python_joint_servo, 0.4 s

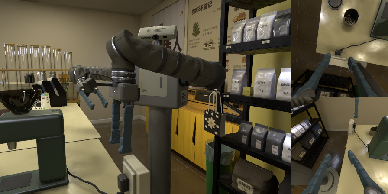R joints 114 82 -115 137 -71 43 -48, 388 -151 225, 21 80 -57, 97 -26 0, 60. L joints 90 26 -75 63 -140 122 -39, 680 203 196, 7 -3 -100, -54 -84 -1, 62. Camera 1077 511 386, -86 -49 -13, -50 87 0
right.servo_j([1.987, 1.438, -2.008, 2.395, -1.233, 0.748, -0.829])
right.gripper.move(0.060)
left.servo_j([1.568, 0.459, -1.312, 1.099, -2.444, 2.138, -0.681])
left.gripper.move(0.062)

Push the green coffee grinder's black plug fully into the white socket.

right.servo_j([1.987, 1.438, -2.008, 2.395, -1.234, 0.748, -0.828])
left.servo_j([1.623, 0.483, -1.322, 1.140, -2.437, 2.207, -0.697])
